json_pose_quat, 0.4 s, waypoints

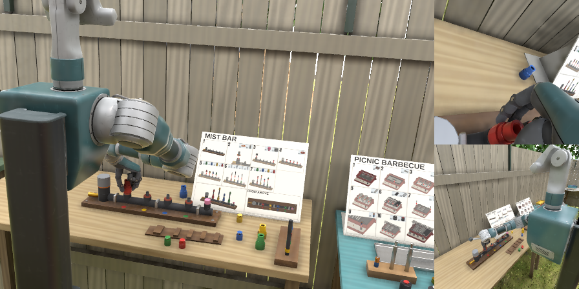R 528 64 82, 0 0 -100, 80 -60 0, 23, tips 14 24 124, 25 62 126, 6 63 125, -9 41 58, -21 40 53. Base. Camera -869 -568 745, 93 20 -30, 22 -97 5
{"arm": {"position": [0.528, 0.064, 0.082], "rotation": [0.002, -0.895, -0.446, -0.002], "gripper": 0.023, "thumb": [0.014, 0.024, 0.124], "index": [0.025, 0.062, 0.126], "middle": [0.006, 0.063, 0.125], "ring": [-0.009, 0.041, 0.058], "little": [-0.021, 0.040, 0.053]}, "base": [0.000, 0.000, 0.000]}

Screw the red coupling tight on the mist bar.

{"arm": {"position": [0.528, 0.065, 0.083], "rotation": [-0.002, -0.925, -0.381, 0.000], "gripper": 0.008, "thumb": [0.018, 0.047, 0.117], "index": [0.022, 0.049, 0.121], "middle": [0.006, 0.053, 0.121], "ring": [-0.010, 0.041, 0.057], "little": [-0.021, 0.041, 0.051]}}
